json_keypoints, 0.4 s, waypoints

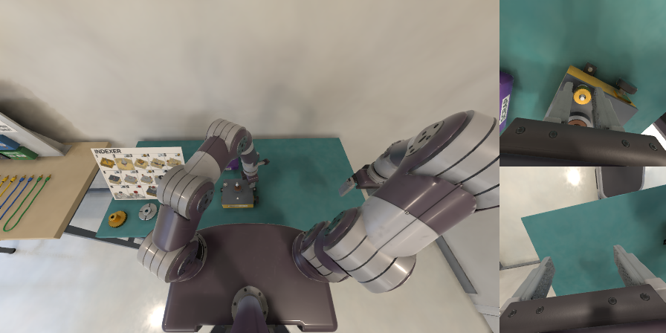R 267 -393 305, 0 0 -100, 0 100 0, 94. L 422 -6 81, 0 -1 -100, -95 -33 0, 33. Base. Head 0 57. Camera 12 -2 870, 54 0 -84, 0 -100 0
{"right": {"points": [266.0, -393.2, 424.9, 266.6, -449.9, 304.7, 266.5, -335.9, 305.0]}, "left": {"points": [421.9, -5.5, 200.9, 397.4, -15.1, 80.9, 447.3, 2.1, 80.9]}, "base": [0.0, 0.0, 0.000], "head": [-0.002, 0.995]}

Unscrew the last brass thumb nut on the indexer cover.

{"right": {"points": [266.0, -393.4, 424.8, 266.5, -450.1, 304.7, 266.5, -336.1, 305.0]}, "left": {"points": [422.4, -6.2, 200.2, 401.0, 8.3, 80.1, 443.7, -22.8, 80.4]}, "base": [0.1, -0.1, 0.000]}
